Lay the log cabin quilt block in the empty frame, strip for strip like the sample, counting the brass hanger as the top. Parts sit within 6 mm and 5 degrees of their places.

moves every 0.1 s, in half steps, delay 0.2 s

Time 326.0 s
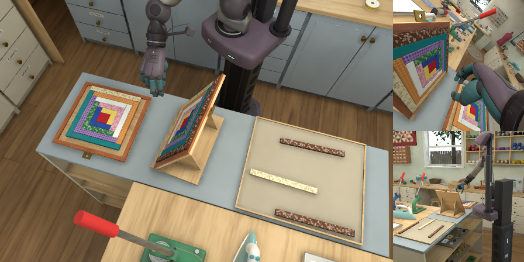C563 R473698391503599486480487403028t515525624i524568625m506568625r490540566l479539559e529600471

R622398433504500496500
R626408429504500496500
R631424425504502498500
R637458422504504498500
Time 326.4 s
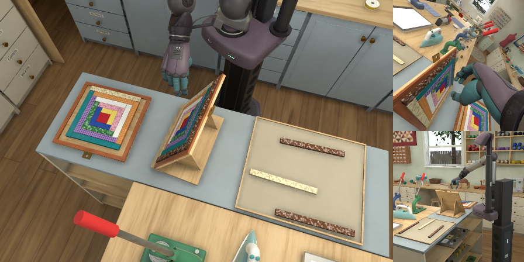C563 R493681380505599488481489403028t515525624i524568625m506568625r490540566l479539559e537600482

R639496420504504500500
R633540422504504500500
R625574425504506500500
R616600432504506500500
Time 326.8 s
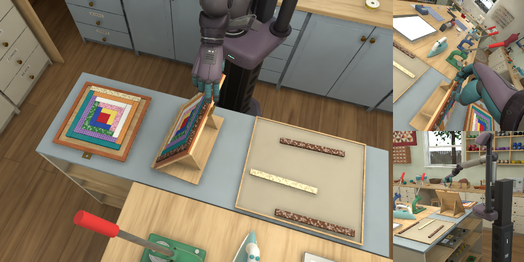C563 R515672367505599491480492402028t515525624i524568625m506568625r490540566l479539559e537600482

R609614435504506502500
R605622439504506502500
R603626443504508502500
R600628444504508502500
